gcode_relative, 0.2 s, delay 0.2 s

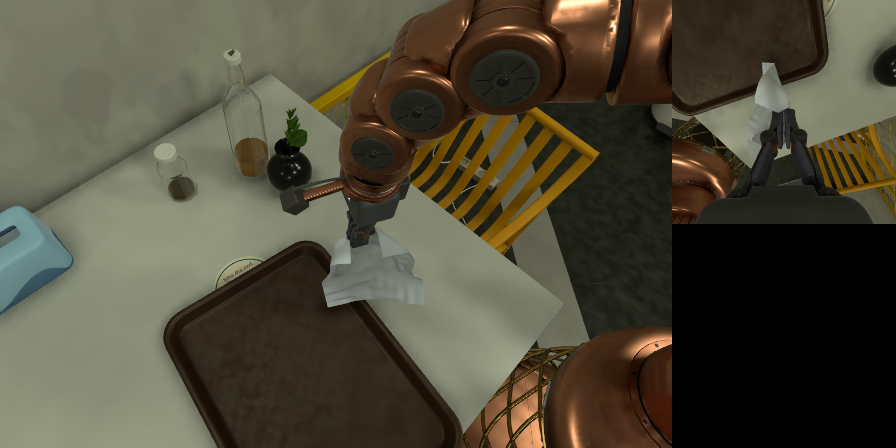R 532 200 180, 2 2 -100, 90 -43 1, 2. Camera 349 451 718, 35 -38 -86, -70 -71 4

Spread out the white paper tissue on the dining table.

G91 G1 X-17.9 Y-23.5 Z-5.5 A-0.7 B0.0 C6.5 S4.8
